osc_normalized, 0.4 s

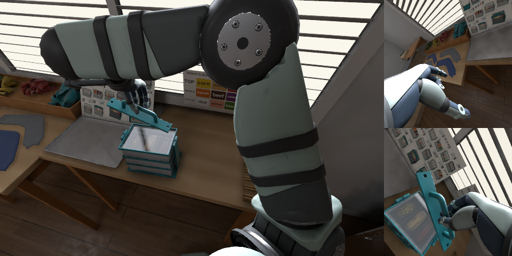R 517 -119 293, -12 2 -99, 78 -62 -11, 1, tips 13 32 105, 18 45 105, 4 46 105, -10 46 102. L 541 297 312, 0 1 -100, -100 -10 0, 58, tips 13 9 103, 13 -87 104, 5 -36 62, -8 -34 55. Base. Head -34 46. Camera 120 -44 594, 58 -39 -72, -56 -83 0

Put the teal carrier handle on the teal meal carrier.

[-0.001, -0.023, -0.225, -0.107, 0.336, 0.193, 1.00, 0.000, 0.000, 0.000, 0.000, 0.000, 0.000, 0.000, 0.000, 0.000, 0.000, 0.000, 0.000, 0.003, 0.002, 0.001, 0.000, 0.000, 0.000, -0.44, 0.000, 0.000, 0.000, 0.000, 0.000, 0.000, 0.000, 0.000, 0.000, 0.000, 0.000, 0.000, 0.000, 0.000, 0.000, 0.000, 0.000]
